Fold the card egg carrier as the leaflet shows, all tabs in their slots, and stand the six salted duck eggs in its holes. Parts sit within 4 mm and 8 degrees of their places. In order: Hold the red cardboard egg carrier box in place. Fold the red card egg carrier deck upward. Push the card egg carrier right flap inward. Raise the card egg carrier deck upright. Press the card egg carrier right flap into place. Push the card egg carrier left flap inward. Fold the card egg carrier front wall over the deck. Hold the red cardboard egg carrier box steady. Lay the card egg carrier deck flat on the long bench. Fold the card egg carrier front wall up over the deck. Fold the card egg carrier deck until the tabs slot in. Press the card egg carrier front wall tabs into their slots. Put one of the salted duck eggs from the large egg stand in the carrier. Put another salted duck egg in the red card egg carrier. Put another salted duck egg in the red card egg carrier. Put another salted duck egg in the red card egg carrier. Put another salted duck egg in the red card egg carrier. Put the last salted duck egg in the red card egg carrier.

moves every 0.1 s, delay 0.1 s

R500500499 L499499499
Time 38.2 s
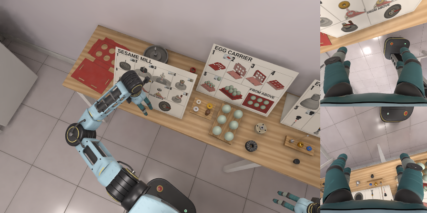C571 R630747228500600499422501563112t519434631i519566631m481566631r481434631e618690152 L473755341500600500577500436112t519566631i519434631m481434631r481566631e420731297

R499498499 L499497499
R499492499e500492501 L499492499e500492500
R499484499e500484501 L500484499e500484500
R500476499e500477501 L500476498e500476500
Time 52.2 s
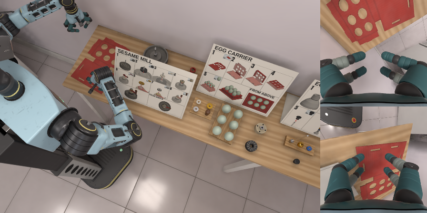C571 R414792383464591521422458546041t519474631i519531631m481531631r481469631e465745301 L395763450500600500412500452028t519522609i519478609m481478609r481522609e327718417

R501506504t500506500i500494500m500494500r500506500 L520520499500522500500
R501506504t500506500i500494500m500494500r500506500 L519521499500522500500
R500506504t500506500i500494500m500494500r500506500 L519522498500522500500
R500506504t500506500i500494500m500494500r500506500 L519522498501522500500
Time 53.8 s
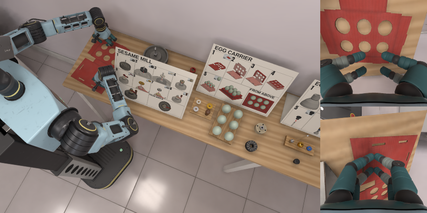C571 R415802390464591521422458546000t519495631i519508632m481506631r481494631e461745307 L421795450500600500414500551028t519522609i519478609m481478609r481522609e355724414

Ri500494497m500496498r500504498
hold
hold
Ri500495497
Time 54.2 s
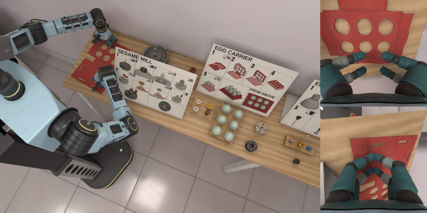C571 R415802390464591521422458546000t519496631i519508631m481506631r481494631e461745307 L421795450500600500415500552028t519522609i519478609m481478609r481522609e355724414

L500499498
Rt500503498
Ri500495498
hold
Rt500502499
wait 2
R500501499 L496507496t500503501i500498501m500498501r500503501
R500503499t500502499 L492516493499500499500
R500505499m500497498 L489522489
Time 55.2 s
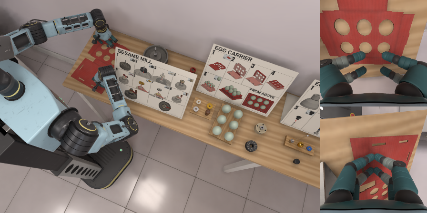C571 R415803390464591521422458546000t519495631i519508631m481506631r481494631e461745307 L420798449500600500415500552031t519524610i519477609m481477609r481523609e354725413

R499505499i500496498r500503498 L489523487t500501500
R499504499500499500500 L489523486i500499500m500499500
R500503498t500502499 L490522488
R500502498 L493515492
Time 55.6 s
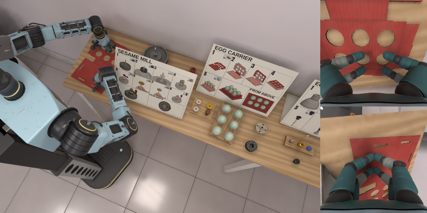C571 R415805390464591521422458546000t519495631i519508631m481507630r481494630e461745307 L416806445501600499415501552033t519525610i519476610m481476610r481524610e351729411

L496507495
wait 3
R500500499
hold
R500501499
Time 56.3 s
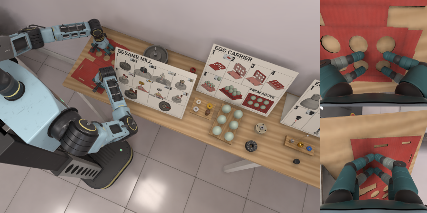C571 R415805390464591521422458546000t519495631i519508631m481507630r481493630e461745307 L415808444501600499415501552033t519525610i519475610m481475610r481524610e350729411

hold
R500501499 L500499499
R500501499
R500502499
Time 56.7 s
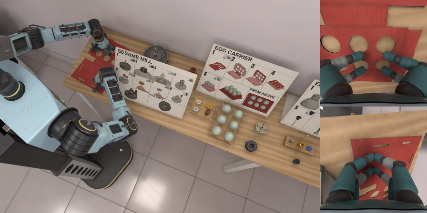C571 R415806390464591521422458546000t519495631i519508631m481507630r481493630e460745307 L415808444501600499415501552033t519525610i519475610m481475610r481524610e350729411

R500502499t500501499
R500502499500501500500r500503499
R500502500t500510494i500483491m500483491r500516492
R500503500t500519489i500471481m500471481r500528482
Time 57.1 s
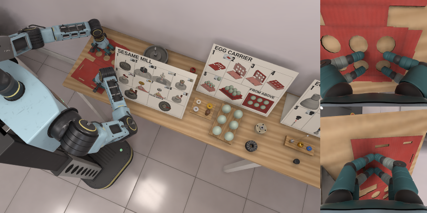C571 R415806390464591521422458546000t519496630i519507630m481506630r481495629e460745307 L416808444501600499415501552033t519525610i519475610m481475610r481524610e350729411

R500503500t500523485i500465474m500466474r500533475
R500503499i500466475m500466475r500532476
hold
Rt500522486r500531477
hold
Rt500523486i500465475
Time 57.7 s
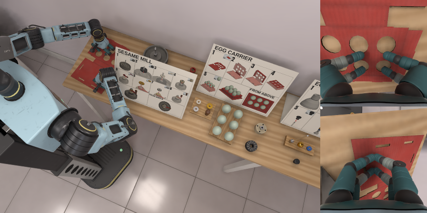C571 R415807390464591522422458546000t519498629i519507630m481506630r481497629e460745307 L416808444501600499415501552033t519525610i519475610m481475610r481524610e350729411

hold
R500502499500500500500
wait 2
R500503499i500464474 L500500499
L500502499
L501503498
R499504499
L501502498
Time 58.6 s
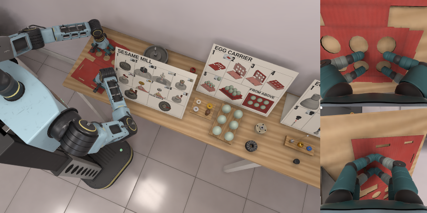C571 R415807390464591522422458546000t519498629i519507630m481506630r481497629e460745307 L416809444501600499415501552033t519525610i519475610m481475610r481524610e351730410

R499505499 L500502498
L500502499
hold
hold
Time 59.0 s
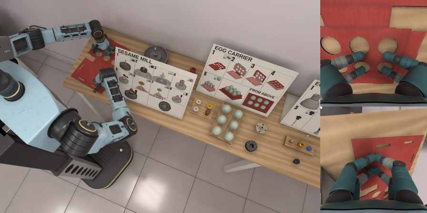C571 R415807390464591522422458546000t519498629i519508631m481506630r481497629e460745307 L416809443501600499415501552033t519525610i519475610m481475610r481524610e351730410

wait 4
L499500500
hold
hold
L499500500501500500500
hold
L499501500
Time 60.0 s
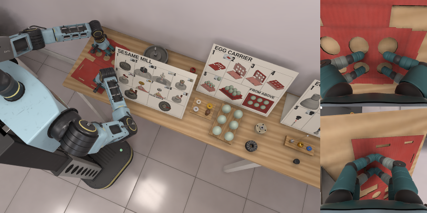C571 R415807390464591522422458546000t519498629i519508631m481506630r481497629e460745307 L416810444501600500415501552033t519525610i519475610m481475610r481524610e351730410

L499501501
L499502501
L500502500
L500502500
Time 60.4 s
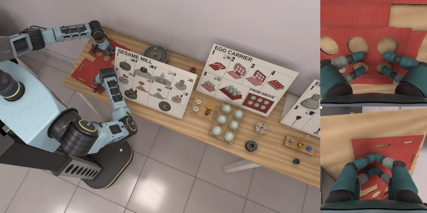C571 R415807390464591522422458546000t519498629i519508631m481506630r481497629e460745307 L416810444501600500415500552033t519525610i519475610m481475610r481524610e351730410

L500502500
L500502500
L500502500
L500502499
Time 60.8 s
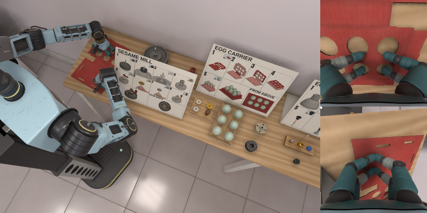C571 R415807390464591522422458546000t519498629i519508631m481506630r481497629e460745307 L416811444501600500415500552033t519525610i519475610m481475610r481524610e352730410

hold
hold
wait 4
L499501500
L499502500
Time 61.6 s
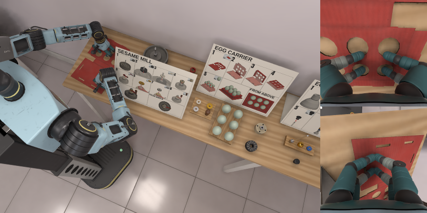C571 R415807390464591522422458546000t519498629i519508631m481506630r481497629e460745307 L416812444501600500415500552033t519525610i519475610m481475610r481524610e352730410

hold
L500502499
hold
hold
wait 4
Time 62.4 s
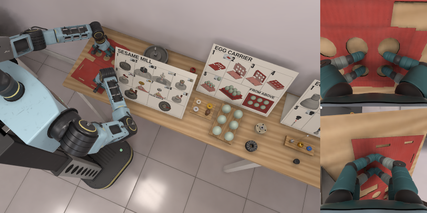C571 R415807390464591522422458546000t519498629i519508631m481506630r481497629e460745307 L416812444501600500415500552033t519525609i519475609m481475609r481525609e352730409

hold
L500500499t500495500i500505500m500505500r500496500
hold
L499501500t500495500i500505500m500505500r500495500
L499501500t500495500i500505500m500505500r500495500
Lt500495500i500505500m500505500r500495500
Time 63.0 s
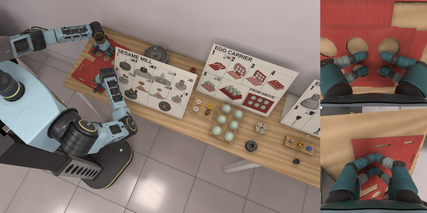C571 R415807390464591522422458546000t519498629i519508631m481506630r481497629e460745307 L416812444501600500415500552022t519519609i519480609m481481609r481520609e352730409

Lt500495500i500500499m500505500r500495500
Lt500500499m500500499r500495500
L499501500t500498498i500503498m500503498r500499499
Lt500497497i500506497m500506496r500497497
Lt500496498i500507497m500507496r500495496
hold
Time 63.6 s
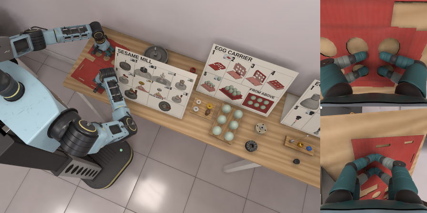C571 R415807390464591522422458546000t519499629i519508631m481506630r481497629e460745307 L416812444501600500415501552021t519518609i519480609m481481610r481517609e352730409

hold
hold
hold
hold
L499501500
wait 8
L499497500503500498500
L500494500507500497500
L499492500509500495500
L499491500509500495500
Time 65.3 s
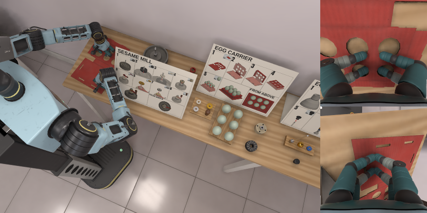C571 R415807390464591522422458546000t519499629i519508631m481507630r481497629e460745307 L416811444503600505415500552021t519518609i519480609m481482609r481517609e348731410

L499491500509500495500
L499492500509500495500
L499492499509500494500
R499505498m500465474 L499492499509500494500
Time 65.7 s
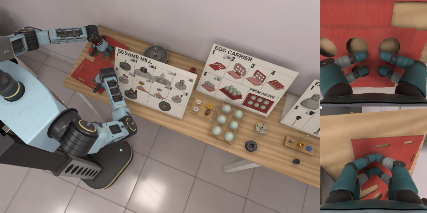C571 R415807390464591522422458546000t519499629i519508631m481507630r481497628e460745307 L416808444508599515415499552021t519518610i519480609m481482609r481517609e343731410

L500494499
hold
Li500506498r500494495
hold
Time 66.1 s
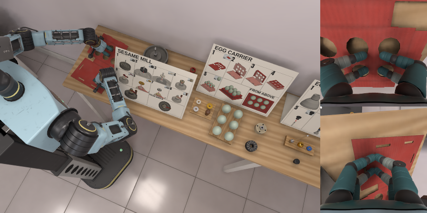C571 R415807390464591522422458546000t519499629i519508631m481507630r481497628e460745307 L416806444513597523415500552021t519518610i519480609m481482609r481517609e338731410

hold
L499495498505500497500t500494496i500508496m500509495r500492493
L499491496510500494500i500509496m500510495r500491493
L498489495513500492500
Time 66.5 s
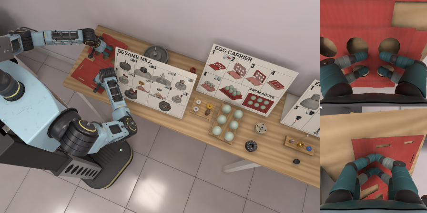C571 R415807390464591522422458546000t519499629i519508631m481507630r481497628e460745307 L416805444516595527415500552021t519518610i519481609m481482609r481517609e336731409

L497489494513500492500
L497489494513500492500m500509495
L496488493514500492500t500495497i500507497m500508496r500492494
L496488493514500492500t500494497i500508496m500509495r500491494
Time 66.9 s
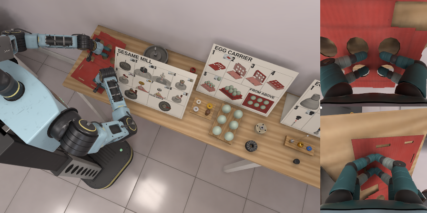C571 R415807390464591522422458546000t519499629i519508631m481507630r481498628e460745307 L415801442526587542415500552021t519518610i519481610m481482610r481517609e328731408

L496488492514500492500t500493496i500509495r500490493
L497489492514500492500
L496489491514500492500
L496490490513501493500
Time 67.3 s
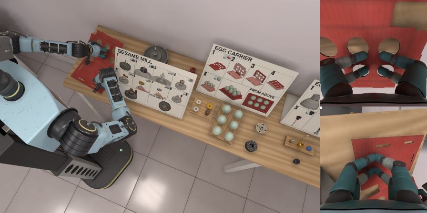C571 R415807390464591522422458546000t519499629i519508631m481507630r481498628e460745307 L414797441533577555414500552021t519518610i519481610m481482610r481517609e324732406

L496490489513501493500
L496491489514500492500
L495491489514500492500
L495493489514500492500
